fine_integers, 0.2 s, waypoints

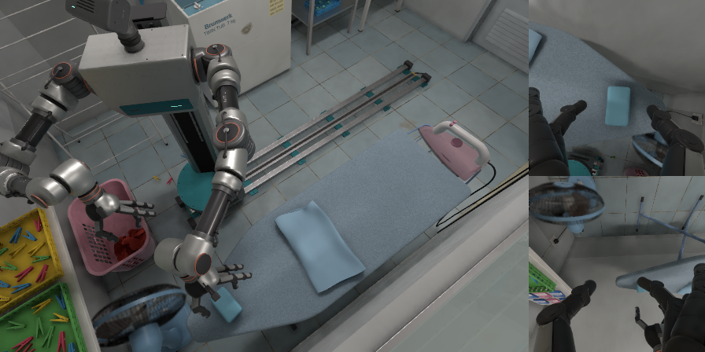R 592 -76 1051, 42 27 -87, -53 85 1, 60, tips 0 -40 145, 23 102 129, 0 38 147, -23 99 132. L 815 216 1011, 36 30 -88, 63 -77 0, 88, tips 0 53 145, 23 -102 129, 0 -52 147, -23 -103 129. Base. Camera 917 394 1913, -48 -2 -88, 8 99 -7
59229,-7639,105107,-7236,25302,2013,5969,0,-3957,14476,2303,10218,12925,0,3782,14673,-2303,9930,13210,81512,21552,101143,-27268,-9735,-6837,8783,0,5349,14495,2303,-10248,12909,0,-5203,14698,-2303,-10255,12909,0,0,0

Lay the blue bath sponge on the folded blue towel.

59122,-7446,105207,-7242,25298,1964,6054,0,-3994,14478,2303,10244,12902,0,3837,14675,-2303,10273,12869,81408,21795,101187,-27298,-9754,-6856,8833,0,5385,14491,2303,-10230,12954,0,-5238,14696,-2303,-10226,12943,616,-1128,-18
